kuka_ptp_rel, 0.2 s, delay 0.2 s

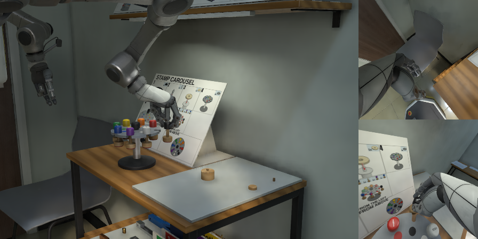R joints 90 23 -105 91 -125 85 -18, 615 -36 945, 31 13 -94, 52 -86 5, 16, tips 16 34 134, 26 65 136, 6 68 135, -11 47 60. L joints 69 100 -94 131 -112 58 -43, 392 375 1000, 9 -50 -86, -20 -86 47, 49, tips 13 -18 134, 26 -84 136, 7 -84 136, -11 -43 72. Torso joints 827. Base. Camera -112 -1048 1238, 59 77 -22, 79 -61 -1

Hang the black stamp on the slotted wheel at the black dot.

R: PTP_REL {A1 0.02, A2 -0.11, A3 0.04, A4 -0.24, A5 0.06, A6 -0.03, A7 -0.15}
R: GRIP(1.0)
L: PTP_REL {A1 -0.02, A2 0.02, A3 -0.02, A4 -0.05, A5 0.02, A6 -0.06, A7 -0.08}
L: GRIP(49.0)
